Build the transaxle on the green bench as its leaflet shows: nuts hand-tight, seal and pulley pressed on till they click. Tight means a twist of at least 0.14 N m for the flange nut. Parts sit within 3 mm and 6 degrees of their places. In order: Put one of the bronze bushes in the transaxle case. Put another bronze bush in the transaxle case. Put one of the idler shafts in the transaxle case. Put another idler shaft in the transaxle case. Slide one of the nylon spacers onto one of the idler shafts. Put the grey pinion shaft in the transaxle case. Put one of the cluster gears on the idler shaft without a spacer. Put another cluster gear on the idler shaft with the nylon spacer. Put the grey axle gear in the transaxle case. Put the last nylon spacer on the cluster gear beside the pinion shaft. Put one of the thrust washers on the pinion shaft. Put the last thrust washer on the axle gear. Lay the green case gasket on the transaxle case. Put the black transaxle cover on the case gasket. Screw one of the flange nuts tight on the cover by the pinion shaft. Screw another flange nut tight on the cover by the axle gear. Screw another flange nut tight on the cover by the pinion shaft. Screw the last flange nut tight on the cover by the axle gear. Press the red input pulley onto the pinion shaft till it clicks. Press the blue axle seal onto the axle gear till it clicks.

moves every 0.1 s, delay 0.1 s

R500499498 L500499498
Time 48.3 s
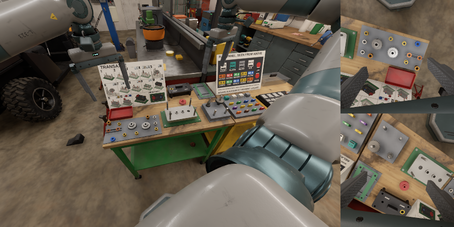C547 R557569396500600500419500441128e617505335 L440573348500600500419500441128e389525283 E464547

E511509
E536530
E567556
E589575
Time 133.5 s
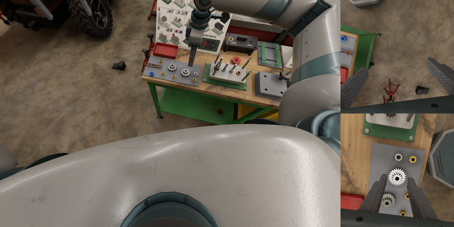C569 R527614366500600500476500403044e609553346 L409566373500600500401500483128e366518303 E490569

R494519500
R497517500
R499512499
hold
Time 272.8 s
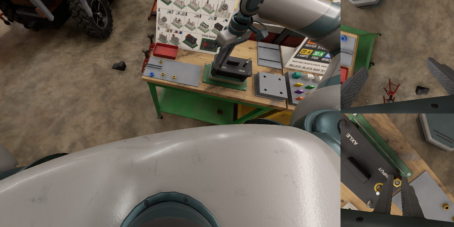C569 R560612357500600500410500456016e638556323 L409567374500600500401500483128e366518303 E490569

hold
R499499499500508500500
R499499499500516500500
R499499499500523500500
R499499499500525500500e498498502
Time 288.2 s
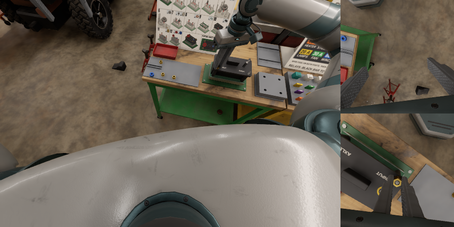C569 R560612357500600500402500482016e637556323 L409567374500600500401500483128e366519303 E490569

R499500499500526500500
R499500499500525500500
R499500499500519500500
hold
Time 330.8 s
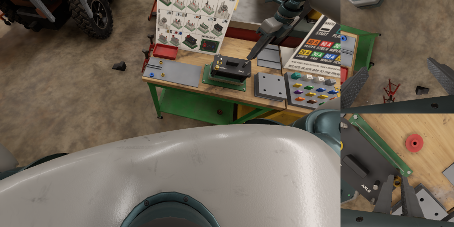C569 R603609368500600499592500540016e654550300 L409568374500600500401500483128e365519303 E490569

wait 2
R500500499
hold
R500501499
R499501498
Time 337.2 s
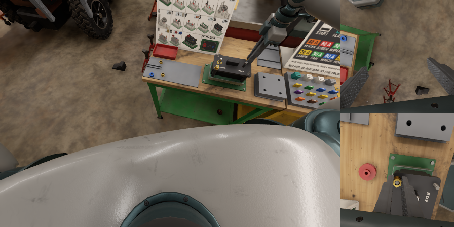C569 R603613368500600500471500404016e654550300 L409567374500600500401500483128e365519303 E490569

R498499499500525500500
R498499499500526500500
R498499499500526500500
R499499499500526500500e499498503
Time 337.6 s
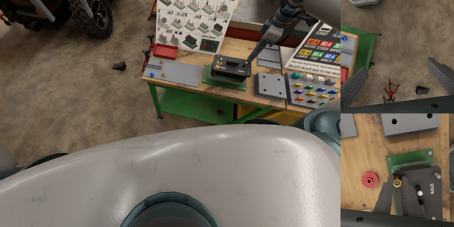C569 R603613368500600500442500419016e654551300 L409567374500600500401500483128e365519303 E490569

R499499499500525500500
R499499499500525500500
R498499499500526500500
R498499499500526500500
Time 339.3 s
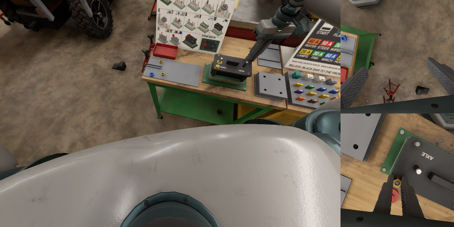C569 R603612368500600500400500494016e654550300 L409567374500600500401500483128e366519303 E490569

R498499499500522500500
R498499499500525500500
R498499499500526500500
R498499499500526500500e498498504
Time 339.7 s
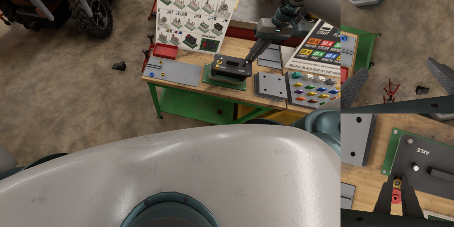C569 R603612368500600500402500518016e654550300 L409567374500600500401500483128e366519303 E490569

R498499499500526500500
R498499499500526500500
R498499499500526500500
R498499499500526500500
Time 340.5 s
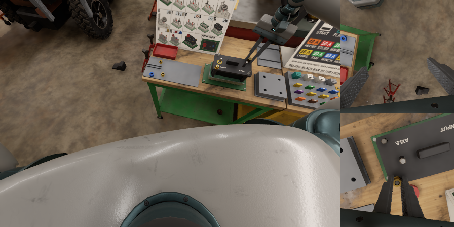C569 R603612368500600500425500566016e654550300 L409567374500600500401500483128e365519303 E490569

R498498499500526500500
R498498499500526500500
R498498499500526500500
R498499499500526500500
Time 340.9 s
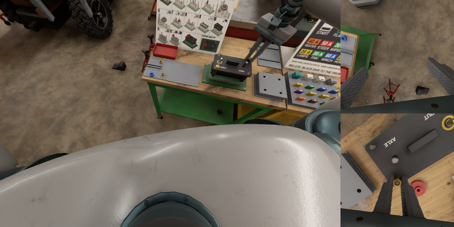C569 R603612368501600500450500587016e654550300 L409567374500600500401500483128e365519303 E490569

R498499499500526500500
R498499499500526500500
R498499499500526500500
R498499499500526500500e499498503
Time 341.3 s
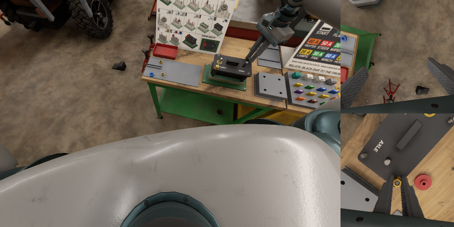C569 R603612368501600500474500597016e654550300 L409567374500600500401500483128e365519303 E490569

R498498499500526500500
R498498499500526501500
R498499499500525501500
R498499499500525500500
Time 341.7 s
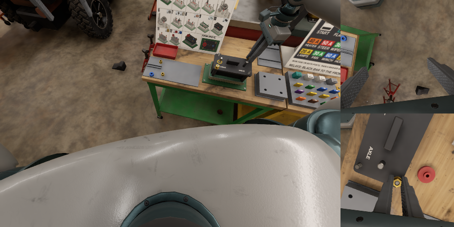C569 R603612368501600500503500600016e654549300 L409566374500600500401500483128e366518303 E490569

R498499499500526500500
R498499499500526500500
R498499499500526500500
R498498499500524500500
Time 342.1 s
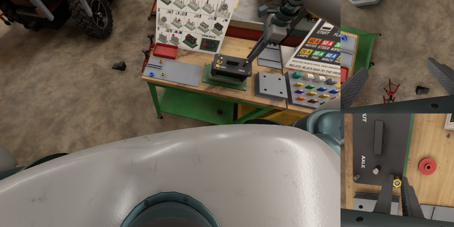C569 R603612368501600500534500594016e654549300 L409566374500600500401500483128e366518303 E490569

R498498499500518500500
hold
hold
hold
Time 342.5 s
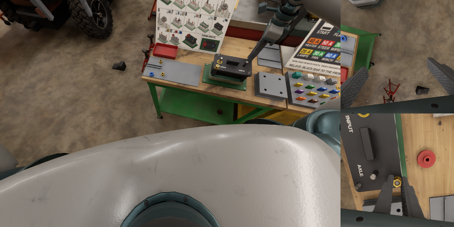C569 R603612368501600500551500586016e654549300 L409566374500600500401500483128e366518303 E490569

hold
R498498499500500500515
R498498499500500500511
hold
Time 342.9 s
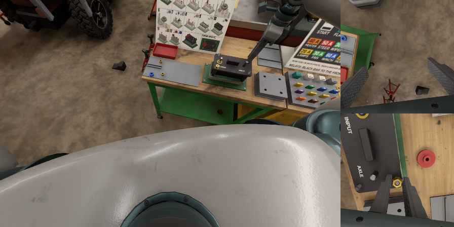C569 R603612368500600500552500585032e654550300 L409566374500600500401500483128e366518303 E490569

hold
hold
hold
R500499498500496500500
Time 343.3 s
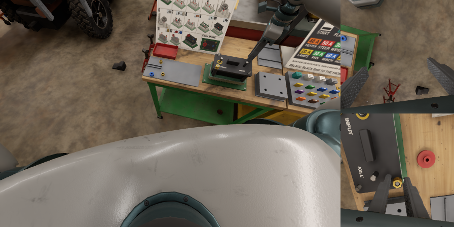C569 R603612368500600500552500585027e654549300 L409566374500600500401500483128e366518303 E490569

R500499499500477500500
R500499499500456500500
R499499499500439500500e499498502
R499498499500432500500
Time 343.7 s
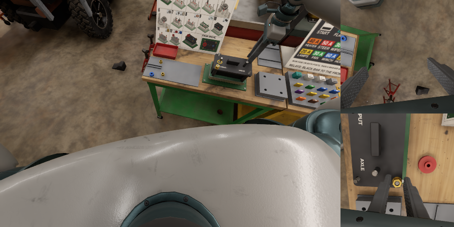C569 R603612368500600500526500597027e654550300 L409566374500600500401500483128e366518303 E490569

R499498499500429500500
R499499499500429500500
R499499499500428501500
R499499499500428500500
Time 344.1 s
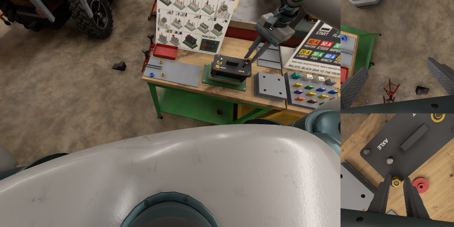C569 R603613368500600500450500586027e654550300 L409567374500600500401500483128e366519303 E490569

R500499499500428500500
R500499499500429500500
R500498499500429500500e499498503
R499498499500429500500
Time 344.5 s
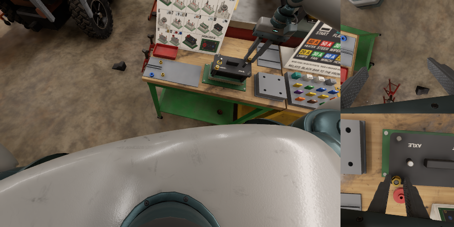C569 R603613368500600500403500523027e654551300 L409567374500600500401500483128e366519303 E490569

R499498498500428500500
R499498498500428500500
R500499498500428500500
R500499499500429500500
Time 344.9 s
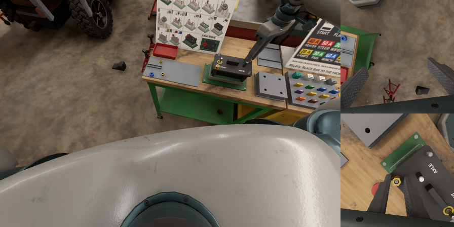C569 R603612368500600500416500446027e654549300 L409567374500600500401500483128e366518303 E490569

R500499499501429500500e499498502
R499499499501429500500
R499499499501428500500
R499499499500428500500
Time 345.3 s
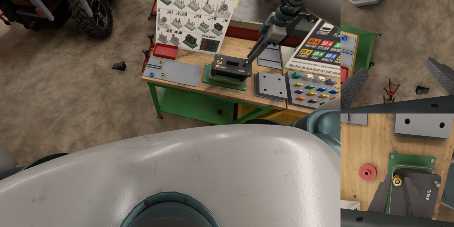C569 R603612368500600500480500402027e654549300 L409567374500600500401500483128e366519303 E490569

R500499499500428500500
R500499499500429500500
R500499499500429500500
R500499499501429500500e499498502
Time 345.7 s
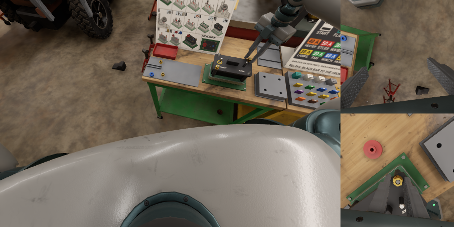C569 R603612368500600499557500418027e654550300 L409567374500600500401500483128e366519303 E490569

R499499499501428500500
R499499499501432500500
R499499498500451500500
R499498498500472500500
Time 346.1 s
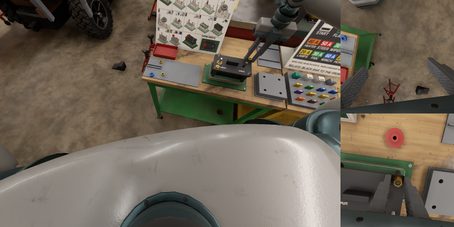C569 R603612368500600500598500483027e654550300 L409567374500600500401500483128e366519303 E490569

hold
hold
R500499499
hold
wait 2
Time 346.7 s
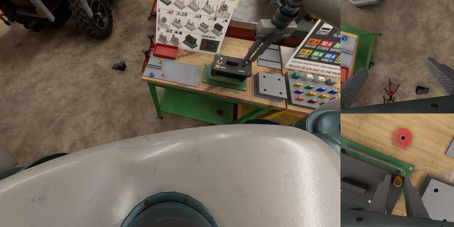C569 R603612368500600500600500498027e654550300 L409567374500600500401500483128e366519303 E490569

R500498499500500500495
R500497499500500500473
hold
hold
hold
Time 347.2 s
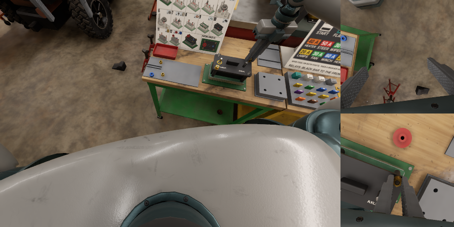C569 R603612368500600500600500498016e654550300 L409567374500600500401500483128e365519303 E490569

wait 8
R499496499
hold
hold
hold
R499496499500503500500
R499496499500519500500
R499496499500536500500
R499496500500550500500
R499496500500556500500
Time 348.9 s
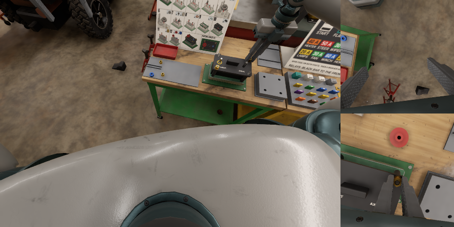C569 R603612368500600500598500482016e654550300 L409567373500600500401500483128e365519302 E490569

R499496500500557500500
R499496500500558500500e499498503
R499496500500558500500
R499496500500558500500
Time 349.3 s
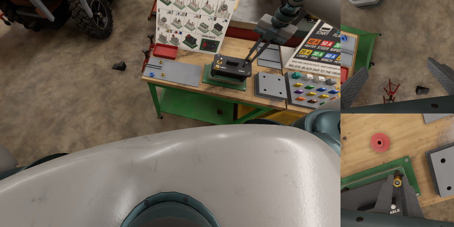C569 R603612368500600499569500428016e654550300 L409567374500600500401500483128e365519303 E490569

R499496500500558499500
R499496500500558499500
R499496500500558499500
R499496500501558499500
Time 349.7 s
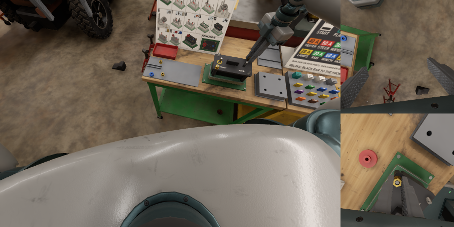C569 R603612368500600499511499401016e654549300 L409567374500600500401500483128e365518303 E490569

R499496500501558500500e499498502
R499496500501558500500
R499496500500559500500
R499496500500559500500
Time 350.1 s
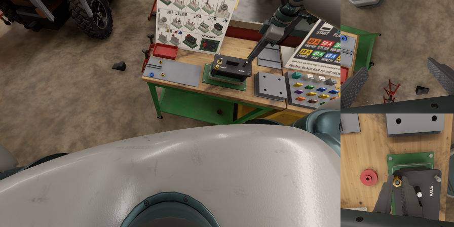C569 R603612368500600500448500414016e654550300 L409567374500600500401500483128e365519303 E490569

R499496500500558500500
R499496500500558499500
R499496500500558499500
R499496500500558499500
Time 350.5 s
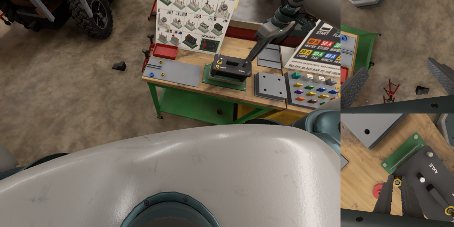C569 R603613368500600500407500464016e654550300 L409567374500600500401500483128e365519303 E490569

R499496500501558500500e499497503
R499495500501558500500
R499495500501558500500
R499495500500558500500
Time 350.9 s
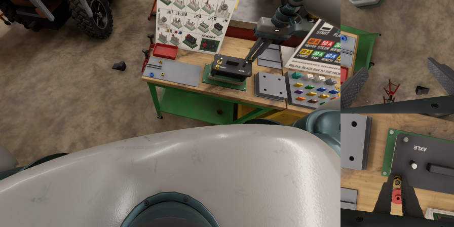C569 R603612368500600500404500528016e654549300 L409567374500600500401500483128e365518303 E490569

R499495500500558499500
R499495500500558499500
R499495500500559499500
R499495500501559499500
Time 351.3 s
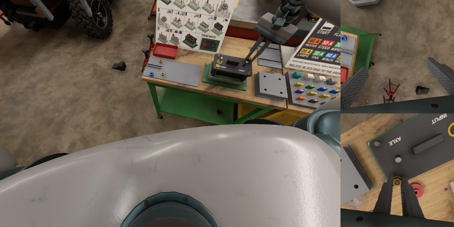C569 R603612368500600499441500581016e654549300 L409566374500600500401500483128e365518303 E490569

R499495500501558499500
R499495500501558499500e499497502
R499495500501558500500
R499495500501555500500
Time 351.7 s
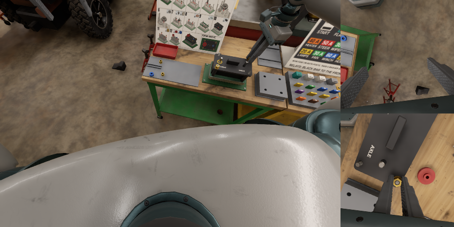C569 R603612368500600499502501600016e654550300 L409566373500600500401500483128e365518302 E490569

R499495500501540500500
hold
hold
hold
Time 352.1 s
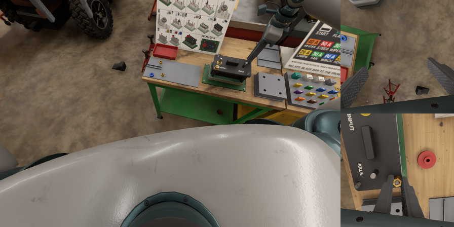C569 R603613368500600499550501587016e654550300 L409568373500600500401500483128e365519302 E490569

hold
hold
R498495500500500500514
R498494500500500500511
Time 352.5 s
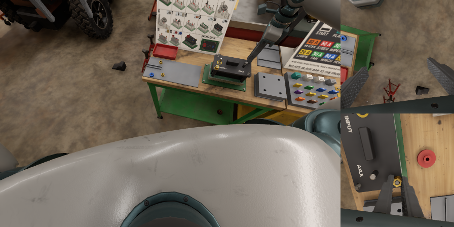C569 R603613368500600499552501586016e654550300 L409568373500600500401500483128e365519302 E490569

hold
hold
hold
hold
R500499498501488499500
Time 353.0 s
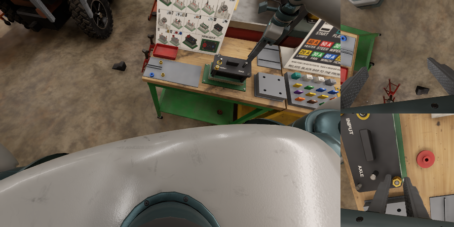C569 R603612368500600499552501586027e654550300 L409568374500600500401500483128e366519303 E490569

R500499498501467500500
R499499498500446500500
R499499499500434500500
R499499499500430500500
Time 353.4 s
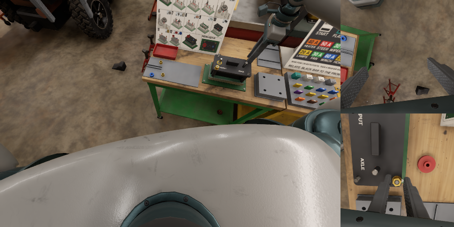C569 R603612368500600500526500597027e654550300 L409568374500600500401500483128e366519303 E490569

R499498499500429500500e499498503
R499498499500429500500
R500498499500429500500
R500498499500428500500
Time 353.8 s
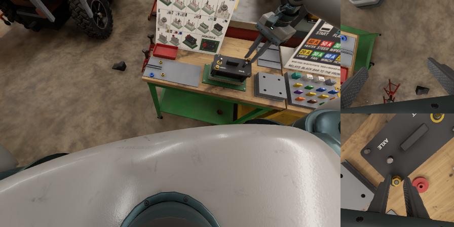C569 R603612368500600500449500586027e654550300 L409567374500600500401500483128e366519303 E490569

R500499498500428500500
R500499499500428500500
R499499499501429500500
R499499499501429500500e499499502
